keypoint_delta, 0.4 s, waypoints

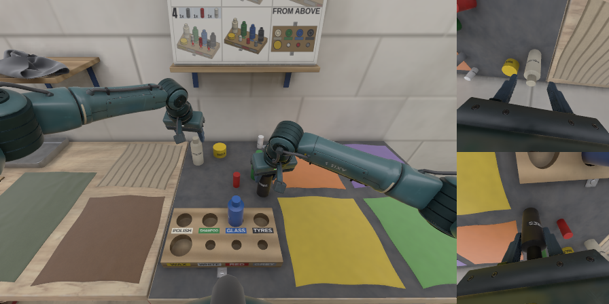R 115 441 420, -6 94 33, -98 0 -18, 41. L -125 381 552, 7 91 42, -99 0 17, 62. Base. Head 0 39. Camera 1365, 0 63 78, 100 0 0

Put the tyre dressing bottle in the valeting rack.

R498459488490499499510499503 L500500500 B500500500
